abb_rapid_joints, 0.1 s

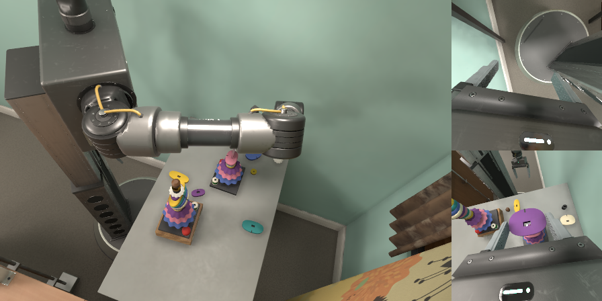R joints 96 22 -130 85 -40 51 -162, 462 -142 1076, -55 43 -72, 61 79 0, 75. L joints -43 4 -15 80 -2 -17 130, 44 164 668, 30 -22 -93, -86 -48 -16, 110. Torso joints 937. Base. Camera 133 -687 1967, 25 48 -84, 94 -33 9
T_ROB_R: MoveAbsJ [95.7,22.3,-130.3,84.6,-40.0,51.2,-162.4], vmax, fine, tool0;
T_ROB_R: g_MoveTo 74.9;
T_ROB_L: MoveAbsJ [-43.2,4.3,-14.7,79.9,-1.6,-17.2,130.5], vmax, fine, tool0;
T_ROB_L: g_MoveTo 110.0;
Set_torso [936.7];
Set_base [0.0,0.0,0.0];

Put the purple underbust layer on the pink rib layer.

T_ROB_R: MoveAbsJ [95.3,22.3,-130.3,84.6,-39.8,50.8,-162.4], vmax, fine, tool0;
T_ROB_R: g_MoveTo 71.6;
